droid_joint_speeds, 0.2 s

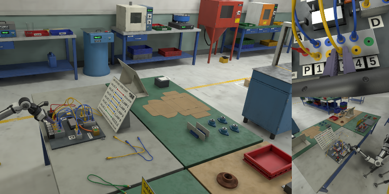R joints -105 52 76 107 -55 -70 0, 678 398 95, 65 11 -75, 16 -99 0, 11. Torso joints 686. Base. Camera 691 -1183 1003, 35 83 -43, 93 -36 5

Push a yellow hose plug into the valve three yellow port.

[0.01, 0.00, 0.00, -0.01, 0.01, 0.00, 0.00, 1.00, 0.000, 0.000, 0.000, 0.00]
